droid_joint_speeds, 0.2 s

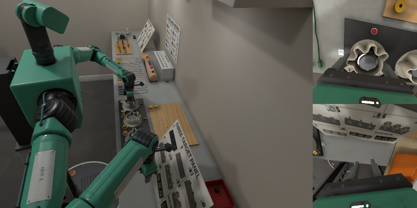R joints 109 97 -113 137 -95 89 -148, 339 -425 198, 0 0 -100, 15 -99 0, 36. L joints 52 58 -78 120 63 -82 52, 444 269 25, 0 0 -100, -16 -99 0, 96. Torso joints 687. Base. Camera 215 -825 900, 29 73 -62, 94 -34 3

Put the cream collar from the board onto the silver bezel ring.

[0.00, 0.01, 0.00, 0.00, 0.00, 0.00, 0.00, 0.67, 0.01, 0.01, 0.01, 0.02, 0.01, -0.01, 0.00, 0.00, 0.000, 0.000, 0.000, 0.00]
